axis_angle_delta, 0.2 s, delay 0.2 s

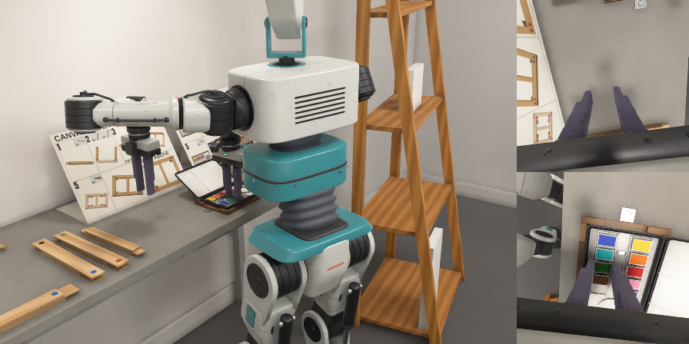R 336 26 27, -1 0 -100, 97 26 -1, 29. L 399 302 107, 0 0 -100, -97 -25 0, 38. Base. Camera -1095 903 745, 77 -53 -35, -58 -82 -4

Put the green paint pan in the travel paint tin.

right position: 0.0 0.0 0.0; rotation: -0.39 -0.92 0.00 0.5; gripper: 4.4
left position: 0.0 0.0 0.0
base: 0.0 0.0 0.0
